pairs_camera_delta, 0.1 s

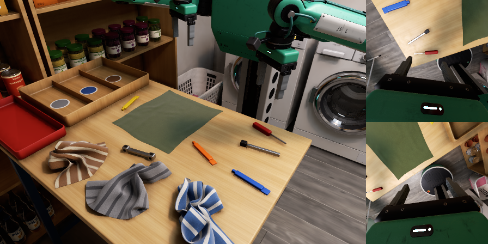R -1 -307 989, 1 81 58, -50 -50 71, 100. L 244 -98 763, 1 81 58, -37 -54 76, 78. Base. Camera 551, -1 -81 -58

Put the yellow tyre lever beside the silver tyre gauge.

R: position x=-12 y=+6 z=-1 rotation rx=+0.1 ry=+4.9 rz=+3.5 grip=-5 | L: position x=-2 y=+15 z=-2 rotation rx=-0.3 ry=+7.3 rz=+5.2 grip=-7
